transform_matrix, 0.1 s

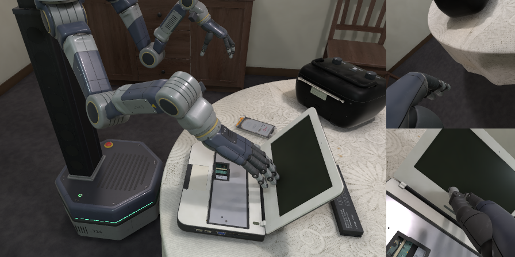R 577 -521 66, 1 0 -100, 100 0 1, 25, tips 58 102 75, 25 139 102, 4 146 109, -17 137 105, -41 116 93. L 499 137 80, 0 0 -100, -100 0 0, 96, tips 15 12 123, 21 -106 124, 4 -106 125, -13 -107 122, -28 -104 102. Camera 553 -1020 555, -10 80 -59, 99 13 0
right matrix: 0.003 1.000 0.007 0.577 1.000 -0.003 0.000 -0.521 0.000 0.007 -1.000 0.066; gripper: 0.025; thumb: 0.058 0.102 0.075; index: 0.025 0.139 0.102; middle: 0.004 0.146 0.109; ring: -0.017 0.137 0.105; little: -0.041 0.116 0.093
left matrix: 0.000 -1.000 -0.002 0.499 -1.000 0.000 0.002 0.137 -0.002 0.002 -1.000 0.080; gripper: 0.096; thumb: 0.015 0.012 0.123; index: 0.021 -0.106 0.124; middle: 0.004 -0.106 0.125; ring: -0.013 -0.107 0.122; little: -0.028 -0.104 0.102

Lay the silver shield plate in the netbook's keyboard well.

right matrix: 0.002 1.000 0.004 0.578 1.000 -0.002 0.001 -0.521 0.001 0.004 -1.000 0.065; gripper: 0.000; thumb: 0.048 0.072 0.089; index: 0.016 0.069 0.129; middle: 0.004 0.062 0.112; ring: -0.013 0.068 0.115; little: -0.035 0.080 0.105
left matrix: 0.000 -1.000 -0.001 0.499 -1.000 0.000 0.001 0.137 -0.001 0.001 -1.000 0.080
